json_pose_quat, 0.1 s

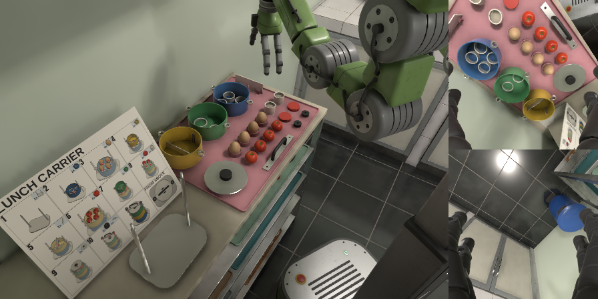R 411 -398 200, 0 0 -100, 42 91 0, 126, tips 18 -74 147, 18 74 147, -18 74 147, -18 -74 147. L 520 158 306, 0 0 -100, -95 30 0, 126, tips 18 86 139, 18 -86 139, -18 -86 139, -18 86 139. Base. Camera -239 705 859, 61 -33 -72, -47 -88 0
{"right": {"position": [0.411, -0.398, 0.200], "rotation": [0.001, -0.217, -0.976, -0.002], "gripper": 0.126, "thumb": [0.018, -0.074, 0.147], "index": [0.018, 0.074, 0.147], "middle": [-0.018, 0.074, 0.147], "ring": [-0.018, -0.074, 0.147]}, "left": {"position": [0.520, 0.158, 0.306], "rotation": [0.001, -0.592, 0.806, 0.001], "gripper": 0.126, "thumb": [0.018, 0.086, 0.139], "index": [0.018, -0.086, 0.139], "middle": [-0.018, -0.086, 0.139], "ring": [-0.018, 0.086, 0.139]}, "base": [0.000, 0.000, 0.000]}

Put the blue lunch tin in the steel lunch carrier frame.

{"right": {"position": [0.410, -0.399, 0.200]}, "left": {"position": [0.520, 0.157, 0.307], "index": [0.018, -0.086, 0.140], "middle": [-0.018, -0.086, 0.140], "ring": [-0.018, 0.086, 0.140]}, "base": [0.034, -0.020, -0.068]}
